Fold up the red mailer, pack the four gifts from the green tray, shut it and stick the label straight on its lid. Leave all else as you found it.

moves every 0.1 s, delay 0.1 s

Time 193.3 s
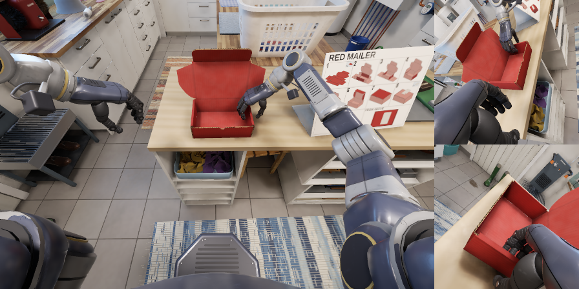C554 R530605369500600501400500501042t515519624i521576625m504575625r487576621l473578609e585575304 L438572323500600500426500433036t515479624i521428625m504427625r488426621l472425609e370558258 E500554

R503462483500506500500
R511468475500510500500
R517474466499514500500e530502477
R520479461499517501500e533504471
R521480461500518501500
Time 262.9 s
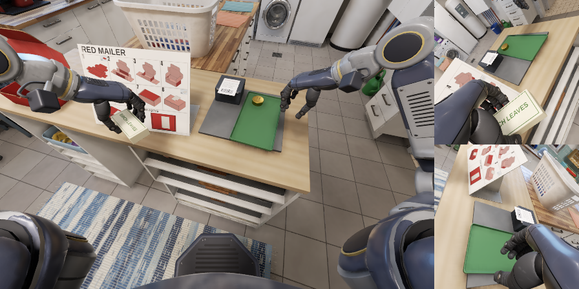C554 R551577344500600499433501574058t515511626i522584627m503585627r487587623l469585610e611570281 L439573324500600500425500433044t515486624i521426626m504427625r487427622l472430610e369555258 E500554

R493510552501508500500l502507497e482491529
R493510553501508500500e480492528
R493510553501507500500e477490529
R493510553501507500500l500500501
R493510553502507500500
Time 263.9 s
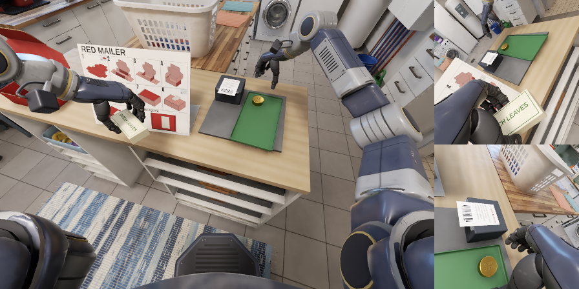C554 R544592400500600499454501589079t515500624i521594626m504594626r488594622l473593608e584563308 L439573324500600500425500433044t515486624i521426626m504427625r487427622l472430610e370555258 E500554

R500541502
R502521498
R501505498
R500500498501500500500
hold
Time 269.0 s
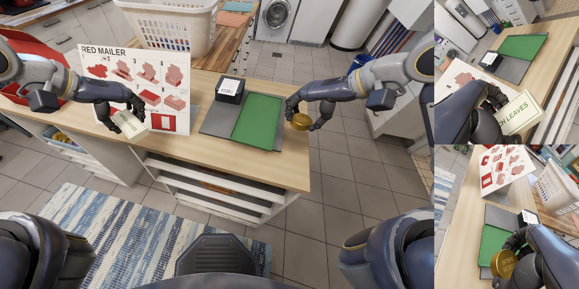C554 R553573324500600501426500568046t515516624i522577626m504579626r488572622l472590609e616573268 L439573324500600500425500433044t515486624i521427625m504427625r487428622l472431609e369555258 E500554

hold
hold
hold
R500500498
hold
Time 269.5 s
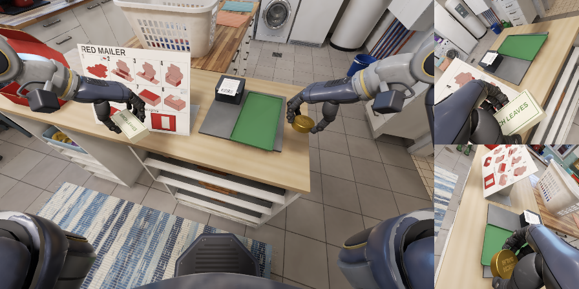C554 R553573323500600500426500567046t515516624i522577626m504579626r488572622l472590609e616573268 L439573324500600500425500433044t515486624i521427625m504427625r487428622l472431609e369555258 E500554

R499499498
hold
hold
R500501499
hold
B500501500
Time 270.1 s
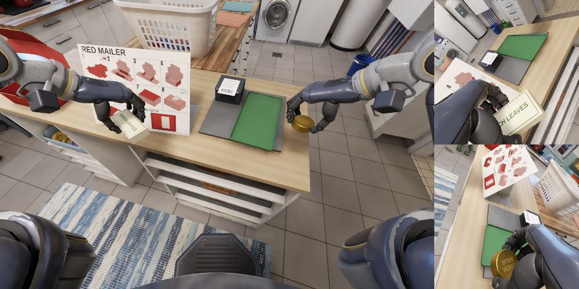C554 R553573323500600500426500567046t515516624i522577626m504579626r488572622l472590609e616573268 L439573324500600500425500433044t515486624i521427625m504427625r487428622l472431609e369555258 E500554

Ri498491498m501493498 B500504499
B501508498
B501513498
B501517498
B502522496
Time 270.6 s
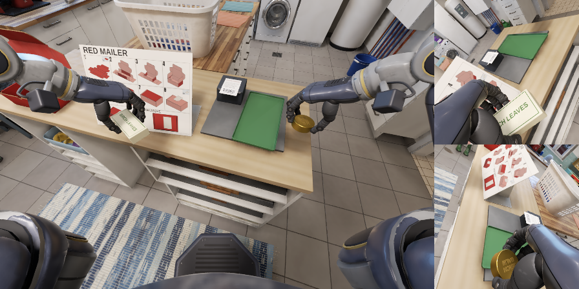C554 R553573323500600500426500567046t515516624i520577625m504579625r488572622l472590609e616573268 L438573324500600500425500433044t515486624i521427625m504427625r487428622l472431609e369555258 E500554

B502526495
B502530495
B503533495
B503537493
B503541492
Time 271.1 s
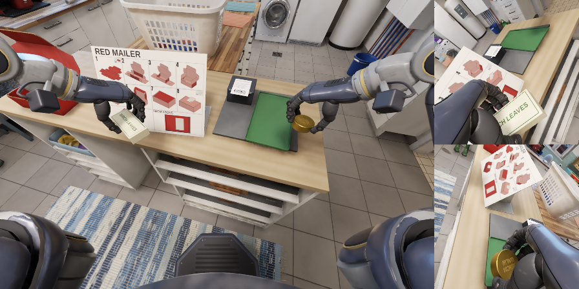C554 R553573323500600500426500567046t515516624i520577625m504579625r488572622l472590609e616573268 L439573324500600500425500433044t515486624i521427625m504427625r487428622l472431609e369555258 E500554

Rt500517498 B504545492
B504548492
B504551491
B505555491
B505558490
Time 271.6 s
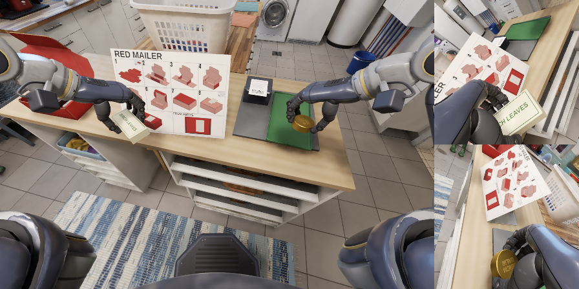C554 R553573323500600500426500567047t515516625i520576625m504579625r488572622l472590609e616573268 L439573324500600500425500433044t515486624i521427625m504427625r487428622l472431609e369555258 E500554

B505560490
B505562489
B506564489
B506567488
Lt499481497m501508497l499500501 B506569488
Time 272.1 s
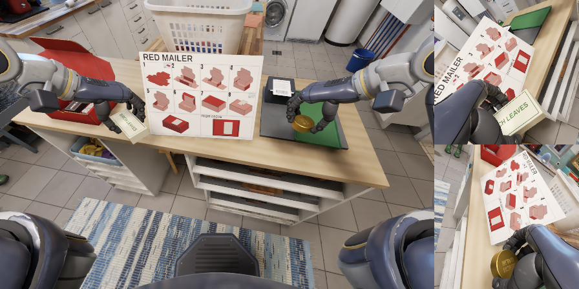C554 R553573323500600500426500567047t515516625i520576625m504579625r488572622l472590609e616573268 L439573324500600500425500433044t515486624i521427625m504427625r487428622l472431609e369555258 E500554

B506570488
B506571488
B506572487
B506572487
B506573487
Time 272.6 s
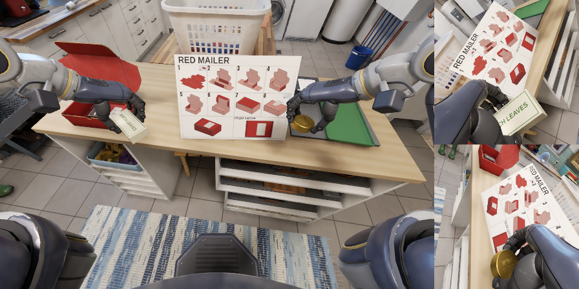C554 R553573323500600500426500567047t515516625i520576625m504579625r488572622l472590609e616573268 L439573324500600500425500433044t515486624i521427625m504427625r487428622l471430610e369555258 E500554

B506573487
Ll501500500 B507573487
B507573488
B506573488
B506572488
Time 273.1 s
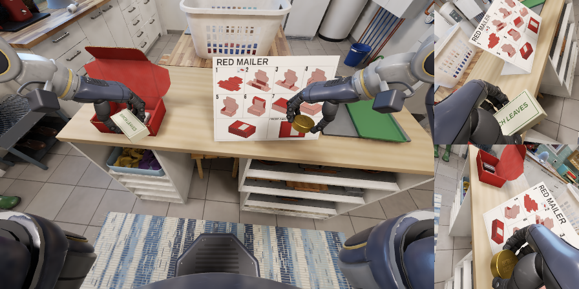C554 R553573323500600500426500567047t515516625i520576625m504579625r488572622l472590609e616573268 L439573324500600500425500433044t515486624i521427625m504427625r487428622l472430610e369555258 E500554

B506570487
B506569488
B506568488
B506566489
B505563489
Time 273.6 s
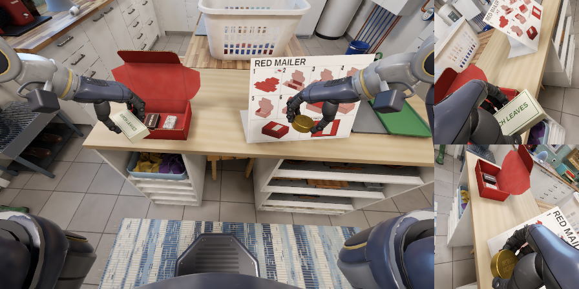C554 R553573323500600500426500567047t515516625i520576625m504579625r488572622l472590609e616573268 L439573324500600500425500433044t515486624i521427625m504427625r487428622l472430610e370555258 E500554

B505561489
B505559489
B505556490
B504553491
B504550492
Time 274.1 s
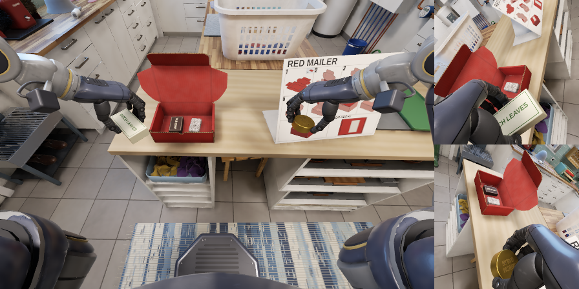C554 R553573323500600500426500567047t515516625i520576625m504579625r488572622l472590609e616573268 L439573324500600500425500433044t515486624i521427625m504427625r487428622l472430610e370555258 E500554

B504546492
B504543492
B503539493
B503535494
B502531495
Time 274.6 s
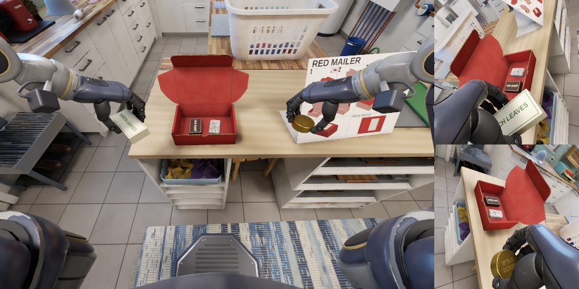C554 R553573323500600500426501567047t515516625i520576625m504579625r488572622l472590609e617573268 L439573324500600500425500433044t515486624i521427625m504427625r487428622l472430610e370555258 E500554

B502528495
B502524496
B502519497
B501515497
B501511498
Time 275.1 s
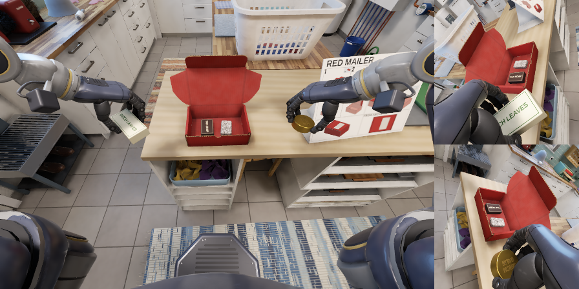C554 R553573323500600500426501567047t515516625i520576625m504579625r488572622l472590609e617573268 L439573324500600500425500433044t515486624i521427625m504427625r487428622l472430610e371555258 E500554

B500506499
hold
hold
Lt500481497i500508499m500508498
hold
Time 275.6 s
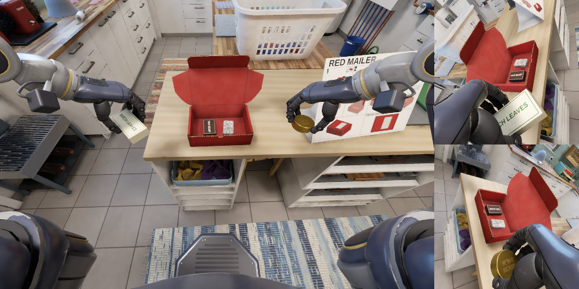C554 R553573323500600500426500567047t515516625i520576625m504579625r488572622l472590609e616573268 L439573324500600500425500433044t515486624i521427625m504427625r487428622l472430610e369555258 E500554

hold
Rt499517497m501493499
hold
hold
R488506510500493500500 L514508512500508500500
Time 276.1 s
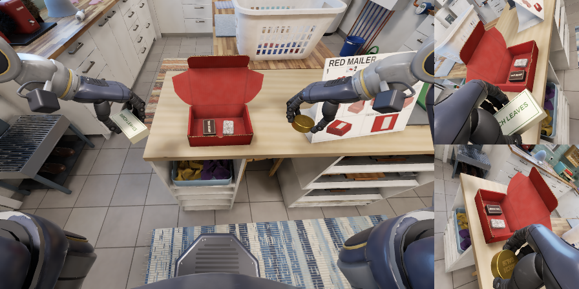C554 R553573323500600500426500567047t513516624i520576625m504579626r488573622l472590609e616573268 L439573324500600500425500433044t515486624i521426625m504427625r487428622l472430610e369555258 E500554

R475511522500486500500 L527516526500516500500
R469515529500483500500t502517497r500497499 L532521533500519500500
R469514528500483500500 L532520532500519500500e519505545
R470513525501483500500 L532518529501519500500e522504543
R471512523501483501500 L530516526501517500500e524505540
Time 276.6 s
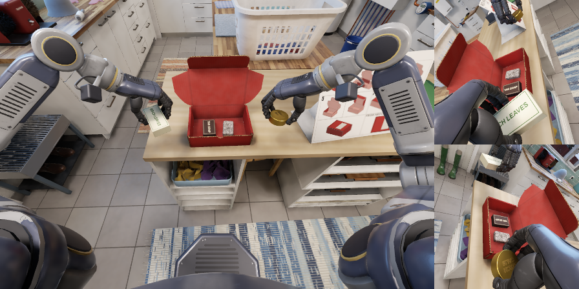C554 R536580338501600499408501540047t514516625i520576625m505579626r487571621l472590609e607573284 L457583341500600500406500465044t516486624i521426625m504427625r487428622l472430610e379559281 E500554

R471512524501483501500 L519511515501510500500
R470512526501483500500 L506504505501504500500
R469513525501483500500
R469513525501483500500e470492527
R471513525501483500500e468490526
